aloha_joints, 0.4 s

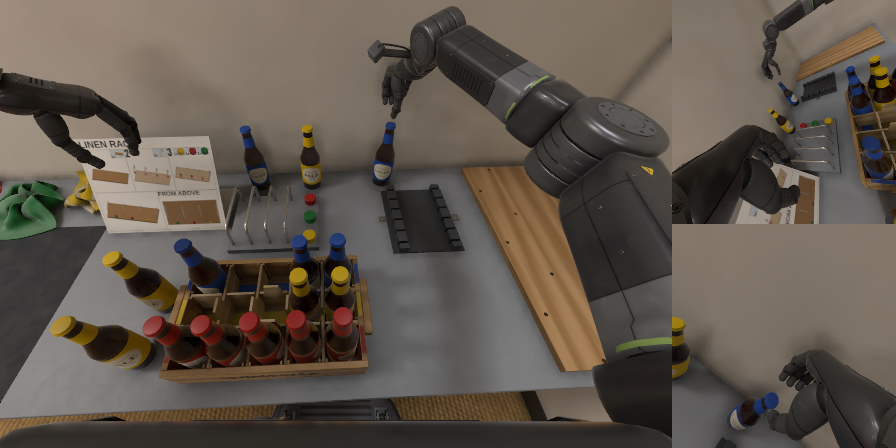R joints 92 17 -82 46 70 -58 23, 724 -139 1078, 8 2 -100, 99 15 8, 43, tips 15 18 124, 21 76 125, 4 76 125, -13 77 121, -28 79 109. L joints 91 77 -71 92 117 -77 -39, 443 381 1144, 5 -7 -100, -57 82 -9, 40, tips 15 -19 125, 21 -74 125, 4 -74 126, -13 -75 122, -28 -76 110. Torso joints 341. Base. Head 0 52. Camera 74 2 1426, 61 0 -79, 0 -100 0
[1.590, 1.351, -1.238, 1.599, 2.050, -1.341, -0.687, 0.42, 0.015, -0.019, 0.125, 0.021, -0.074, 0.125, 0.004, -0.074, 0.126, -0.013, -0.075, 0.122, -0.028, -0.076, 0.110, 1.601, 0.297, -1.427, 0.794, 1.222, -1.004, 0.403, 0.45, 0.015, 0.018, 0.124, 0.021, 0.076, 0.125, 0.004, 0.076, 0.125, -0.013, 0.077, 0.121, -0.028, 0.079, 0.109, 0.341, 0.000, 0.000, 0.000, 0.000, 0.900]

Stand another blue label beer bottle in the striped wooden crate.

[1.591, 1.351, -1.237, 1.600, 2.050, -1.341, -0.686, 0.42, 0.015, -0.020, 0.125, 0.021, -0.074, 0.125, 0.004, -0.074, 0.126, -0.013, -0.075, 0.122, -0.028, -0.076, 0.110, 1.547, 0.249, -1.421, 0.667, 1.200, -0.930, 0.371, 0.45, 0.015, 0.018, 0.124, 0.021, 0.076, 0.125, 0.004, 0.075, 0.125, -0.013, 0.076, 0.121, -0.028, 0.078, 0.109, 0.342, 0.000, 0.000, 0.000, -0.002, 0.900]
